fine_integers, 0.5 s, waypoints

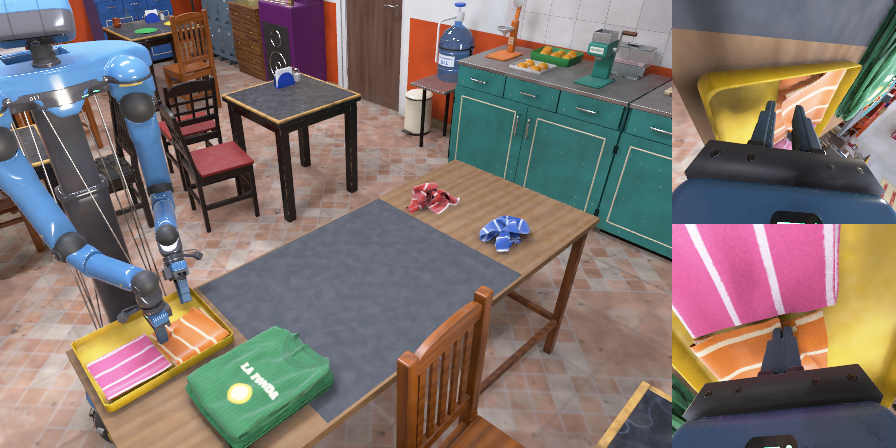R 544 -37 821, 0 0 -100, -100 0 0, 2. L 460 89 850, 63 -17 -76, 77 0 64, 26. Base. Camera 1772 -310 1981, -65 52 -56, 64 76 -3
54428,-3710,82095,22212,-22189,26,225,45961,8876,84972,18111,17064,4844,2557,0,0,0

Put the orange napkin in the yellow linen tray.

53739,-3718,82457,22203,-22212,27,510,45963,8867,84975,18113,17061,4853,2557,-1,-5,0
